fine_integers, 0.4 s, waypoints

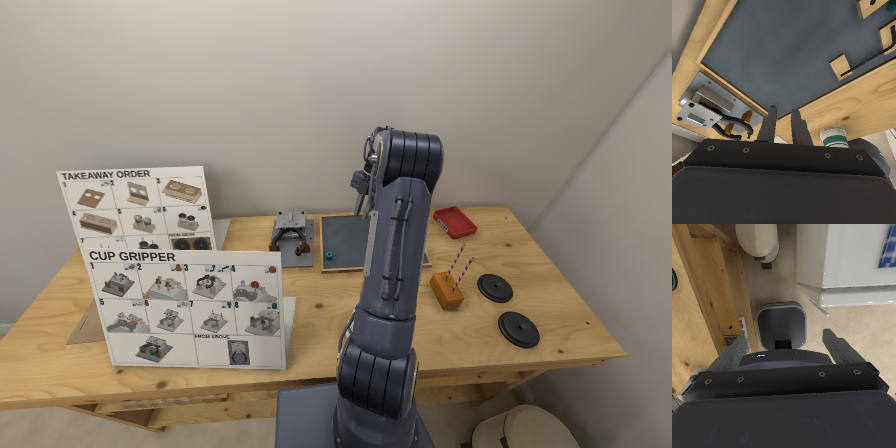R 374 -49 254, 0 0 -100, 0 -100 0, 110. L 121 659 144, -26 -23 -94, 67 -74 -1, 20. Base. Head 84 45. Camera -20 83 685, 7 70 -71, 99 -11 0
37380,-4932,25374,31396,0,-26,11000,12089,65899,14424,27807,10795,-5022,2016,0,0,0,14643,7837

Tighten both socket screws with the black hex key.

37385,-4946,25373,31412,4,-15,11000,19424,61254,11704,29150,5247,-8767,2016,1,0,-3,14638,7839
